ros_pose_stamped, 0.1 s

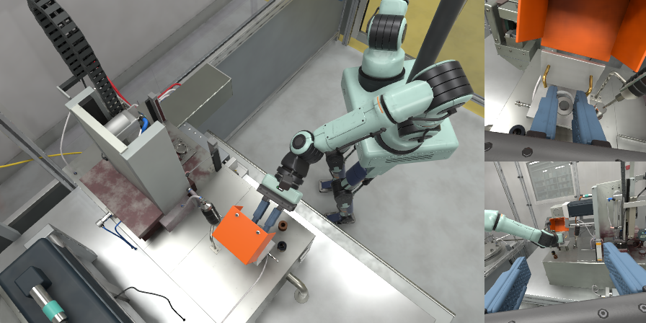R 240 -88 325, 47 88 -7, 88 -47 0, 94. L 451 460 101, 57 69 -44, 77 -64 0, 22. Camera 465 737 955, 2 -47 -88, -100 6 -5
right_pose: {position: {x: 0.2398, y: -0.0877, z: 0.3246}, orientation: {x: -0.626, y: -0.377, z: -0.584, w: 0.352}}
right_gripper: {position: 0.0940}
left_pose: {position: {x: 0.4508, y: 0.4598, z: 0.1014}, orientation: {x: -0.769, y: -0.361, z: -0.478, w: 0.224}}
left_gripper: {position: 0.0222}

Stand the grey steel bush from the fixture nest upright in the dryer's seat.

right_pose: {position: {x: 0.2398, y: -0.0877, z: 0.3247}, orientation: {x: -0.626, y: -0.377, z: -0.584, w: 0.352}}
left_pose: {position: {x: 0.4654, y: 0.4770, z: 0.0996}, orientation: {x: -0.767, y: -0.359, z: -0.481, w: 0.226}}
left_gripper: {position: 0.0000}
